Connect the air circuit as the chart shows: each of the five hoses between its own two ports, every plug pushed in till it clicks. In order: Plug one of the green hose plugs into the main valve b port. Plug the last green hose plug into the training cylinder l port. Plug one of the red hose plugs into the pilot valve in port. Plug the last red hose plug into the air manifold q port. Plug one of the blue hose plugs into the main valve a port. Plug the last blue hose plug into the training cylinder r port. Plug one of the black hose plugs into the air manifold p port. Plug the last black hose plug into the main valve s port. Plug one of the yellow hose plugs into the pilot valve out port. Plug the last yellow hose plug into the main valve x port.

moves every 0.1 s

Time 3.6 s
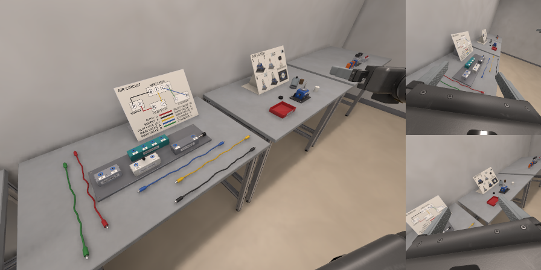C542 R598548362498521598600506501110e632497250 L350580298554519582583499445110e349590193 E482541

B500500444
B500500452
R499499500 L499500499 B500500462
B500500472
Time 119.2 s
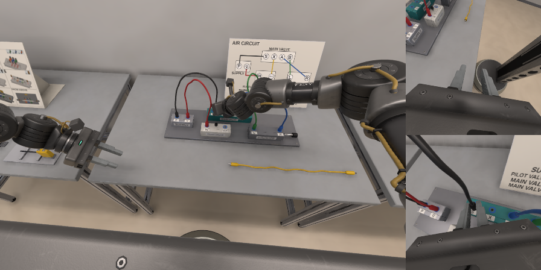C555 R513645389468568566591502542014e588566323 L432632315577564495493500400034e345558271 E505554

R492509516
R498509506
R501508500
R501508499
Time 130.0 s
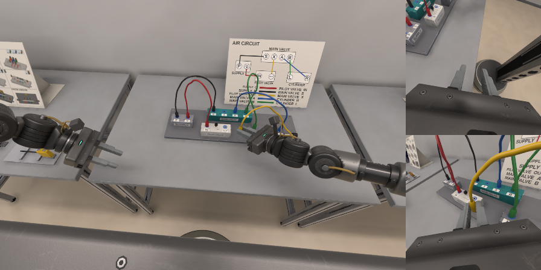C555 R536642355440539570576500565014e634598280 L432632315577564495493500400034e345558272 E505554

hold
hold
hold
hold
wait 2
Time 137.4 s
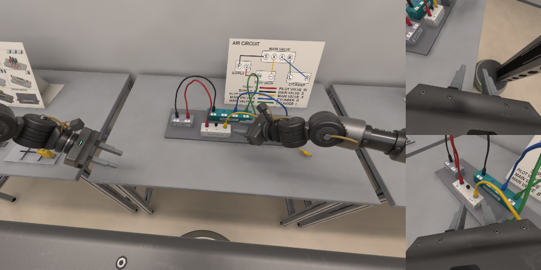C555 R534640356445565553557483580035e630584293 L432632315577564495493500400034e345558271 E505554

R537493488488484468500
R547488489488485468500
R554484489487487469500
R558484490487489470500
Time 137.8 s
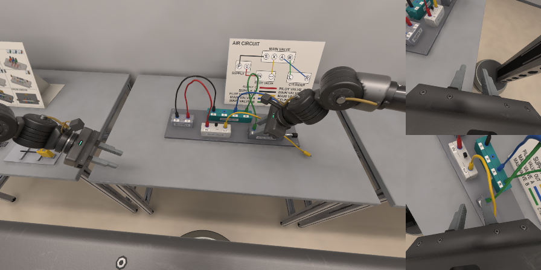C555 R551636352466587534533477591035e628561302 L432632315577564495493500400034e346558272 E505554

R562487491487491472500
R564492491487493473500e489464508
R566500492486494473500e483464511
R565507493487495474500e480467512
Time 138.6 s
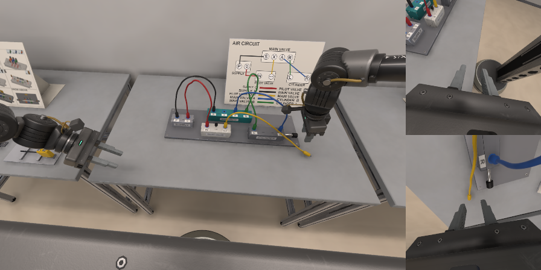C555 R599642346528596501510496599035e618544309 L432632315577564495493500400034e346558271 E505554

R526524496495500490500
R518518497496500493500
R510510499498500496500
hold
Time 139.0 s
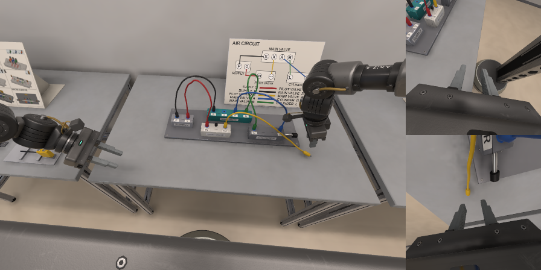C555 R606649345536593496510500599035e614549312 L432632315577564495493500400034e346558271 E505554

hold
hold
hold
R502512496500502500500
R504525492500504500500
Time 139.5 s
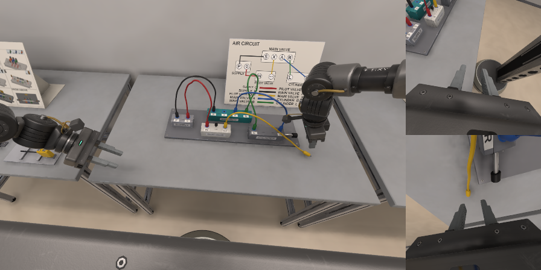C555 R606651344536593496512500599035e614550313 L432632315577564495493500400034e346558272 E505554

R506534490500505500500
R506534492501505500500
R505529495
R503521498500502500500
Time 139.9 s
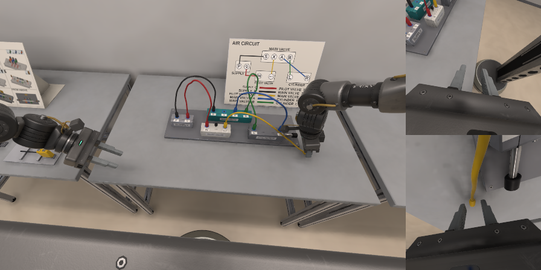C555 R608664342536593494517500599035e614559312 L432632315577564495493500400034e345558272 E505554

R502511499
hold
hold
R500500500500500500466
R500500500
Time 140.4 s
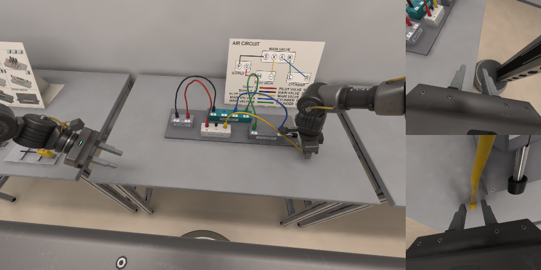C555 R609666342536593494518500598035e614561313 L432632315577564495493500400034e345558272 E505554

hold
hold
hold
hold
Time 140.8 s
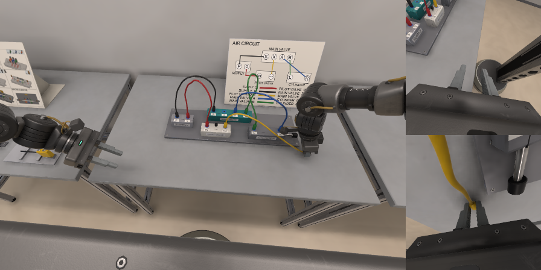C555 R609666341536593493518500598014e614561312 L432632315577564495493500400034e346558272 E505554

hold
hold
R495489499
R489477499
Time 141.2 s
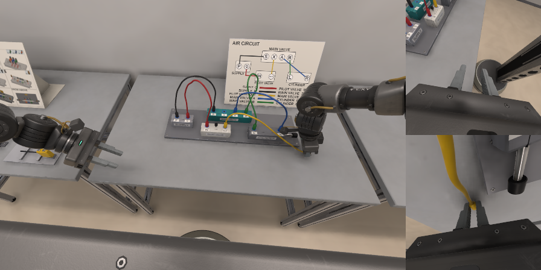C555 R608665341536593493518500598014e614561312 L432632315577564495493500400034e345558271 E505554

R482463499502501500500
R477454498504503501500e498462501
R470448498510508503500e501454497
R464448497516513506500e503453493
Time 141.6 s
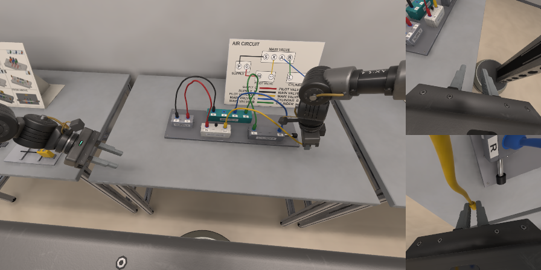C555 R599648341534594499522493597014e614547312 L432632315577564495493500400034e346558272 E505554

R457454496521518509500e501457492
R452463496523521512500e499468494
R445478498523522515500e492485501
R441490503523521516500
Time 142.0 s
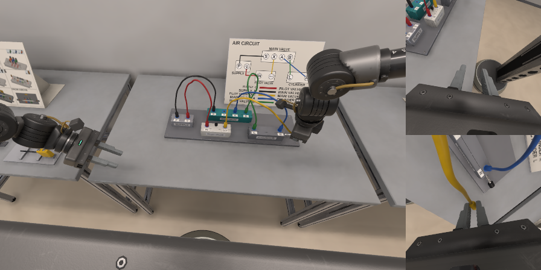C555 R580632340522595521550471582014e613534311 L432632316577564495493500400034e345558272 E505554

R441499513522521518500
R442501524521521520500
R446501534520521522500
R450501539519520523500
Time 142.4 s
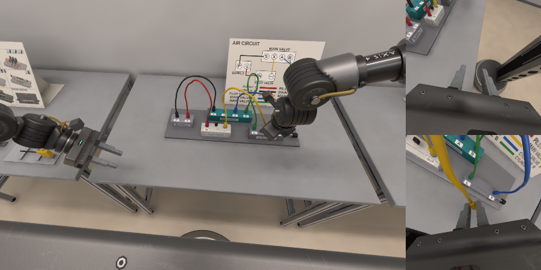C555 R558632348507590543578468554014e605539316 L432632315577564495493500400034e346558271 E505554

R453501544518519525500
R456501546517518525500
R459504548515516523500
R461508546512512520500
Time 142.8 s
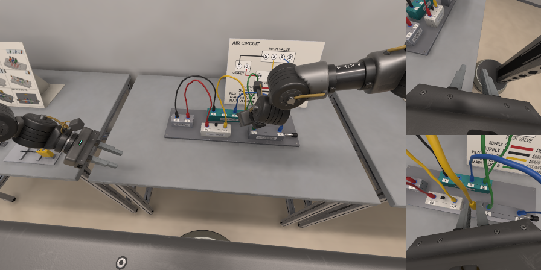C555 R539633365493578562596488526014e600550320 L432632315577564495493500400034e345558272 E505554

R466513540508507514500
R473517532505504508500
R482519522
R489518514
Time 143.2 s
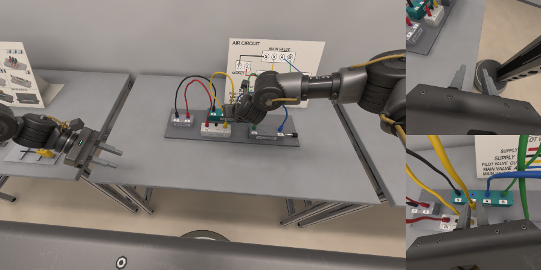C555 R527639378487572568598500518014e593561322 L432632315577564495493500400034e346558271 E505554

R496512507
hold
hold
R500500499
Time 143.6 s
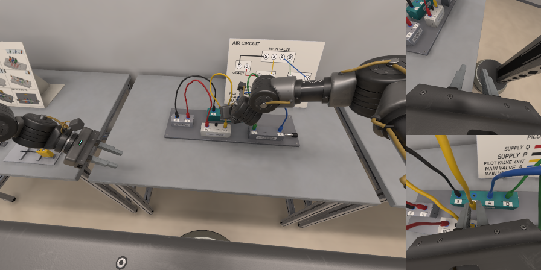C555 R526642380487572569598500519014e592563322 L432632315577564495493500400034e345558271 E505554

hold
hold
hold
hold
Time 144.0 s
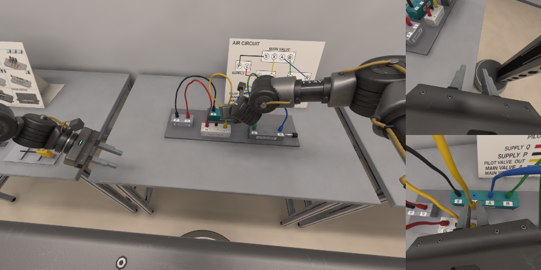C555 R526642380487572569598500519014e592563322 L432632315577564495493500400034e346558271 E505554

R498504514501500500500
R496509527502500501500
R495511531502500501500
R497510527
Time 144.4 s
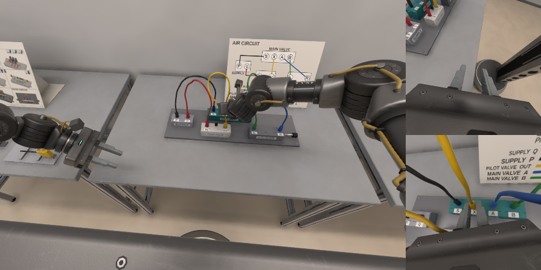C555 R525645388487571570598500518014e589566323 L432632315577564495493500400034e345558272 E505554

R498510516
R500510506
R500508500
R500508500
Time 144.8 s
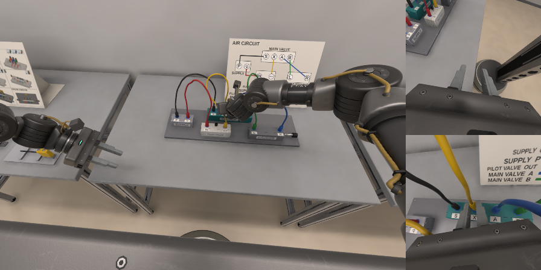C555 R524649392487570570598500519014e586569323 L432632316577564495493500400034e345558272 E505554

R500509500e496501501
R500511500e497504500
R500513500e496506500
R500515500e497509499
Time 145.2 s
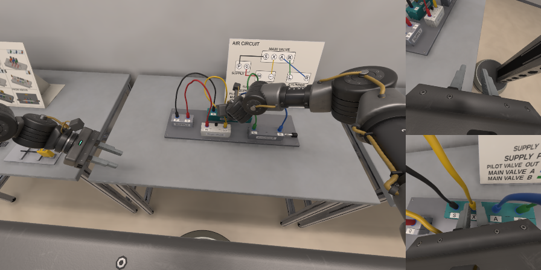C555 R524651393487569571598500518014e585570324 L432632316577564495493500400034e346558272 E505554

R500517500
R500518500
R500518500
R500514500
R500510500
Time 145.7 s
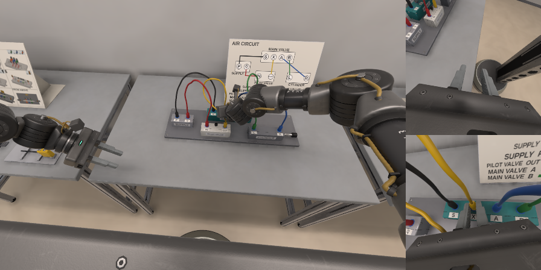C555 R524653393487569572598500518014e585572324 L432632316577564495493500400034e346558273 E505554

R500506500
R500505500
hold
hold
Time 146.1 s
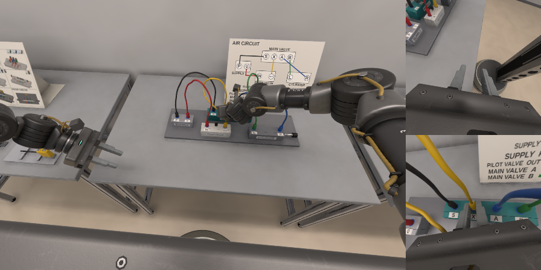C555 R524652392487570571598500518014e585571323 L432632316577564495493500400034e345558272 E505554

R500501500
R500499500
R500498500
hold
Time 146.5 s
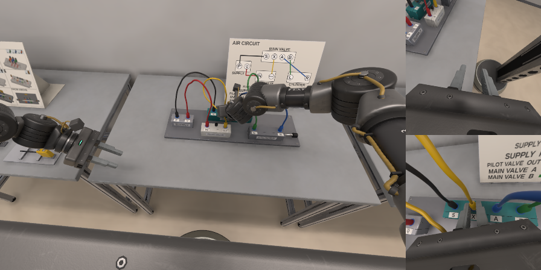C555 R524652392487570570598500519014e586570322 L432632315577564495493500400034e346558271 E505554

hold
R500499500500500500512
R500500500500500500520
hold
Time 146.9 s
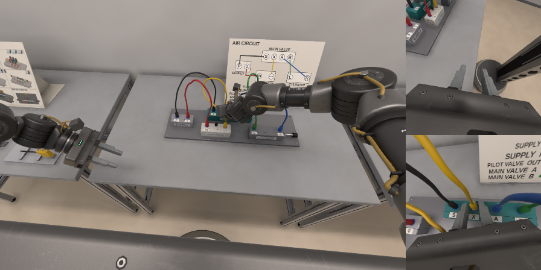C555 R524652392486570570598501519032e585570323 L432632315577564495493500400034e345558272 E505554

hold
hold
R501500499
R502493493
